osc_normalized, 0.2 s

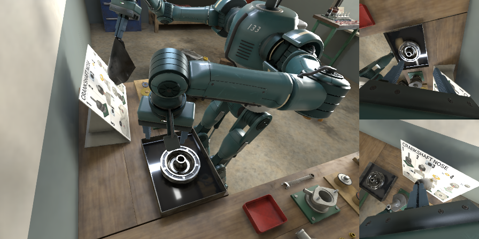R 574 -158 385, 40 34 -85, 64 -77 0, 2. L 535 347 333, -9 -19 -98, 91 -42 0, 76. Base. Camera 644 636 699, -31 -64 -70, -93 34 11

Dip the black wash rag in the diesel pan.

[0.000, 0.000, 0.000, 0.000, 0.000, 0.000, 1.00, 0.000, 0.000, 0.000, 0.000, 0.000, 0.000, -0.37, 0.000, 0.000, 0.000]
